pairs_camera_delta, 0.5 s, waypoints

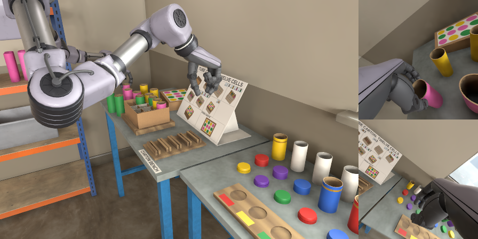R 71 -86 790, 4 91 41, 89 -22 40, 21, tips 15 29 124, 22 65 125, 5 65 125, -11 40 66, -27 37 60. L -342 -222 1724, 4 92 40, -68 32 -66, 44, tips 15 -17 124, 23 -76 125, 5 -76 125, -12 -41 58, -27 -38 53. Base. Camera 1374, -4 -92 -40

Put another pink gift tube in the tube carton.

R: position x=+0 y=+0 z=+0 grip=-1 thumb thumb_x=+0 thumb_y=+0 thumb_z=+0 index index_x=+0 index_y=+0 index_z=-1 middle middle_x=+0 middle_y=+0 middle_z=+0 ring ring_x=+0 ring_y=+0 ring_z=+0 little little_x=+0 little_y=+1 little_z=-1 | L: position x=+2 y=-87 z=-54 rotation rx=+0.2 ry=+0.2 rz=+0.1 grip=-15 thumb thumb_x=+1 thumb_y=-12 thumb_z=-2 index index_x=+0 index_y=+6 index_z=-1 middle middle_x=+0 middle_y=+5 middle_z=-1 ring ring_x=+0 ring_y=-1 ring_z=-2 little little_x=+0 little_y=-1 little_z=-2
